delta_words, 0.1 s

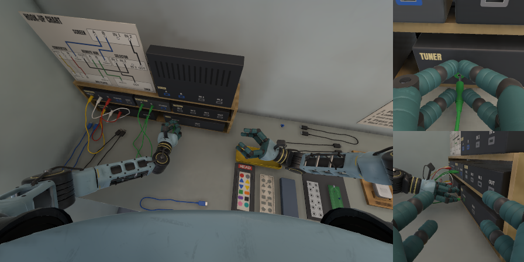R 185 575 287, -91 -9 41, 41 0 91, 50, tips 19 -33 131, 19 33 131, -19 33 131, -19 -33 131. L -111 656 403, 14 31 94, 99 0 -15, 0, tips 19 6 130, 19 -7 130, -19 -9 131, -19 12 131. Base. Head 0 60. Camera 1519, 0 87 49, 100 0 0

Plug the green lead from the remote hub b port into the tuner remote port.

R right 0 open 1t500501500i500500500m500501500r500500500 L down 2t500496498i500506497m500508496r500492497 B500500500
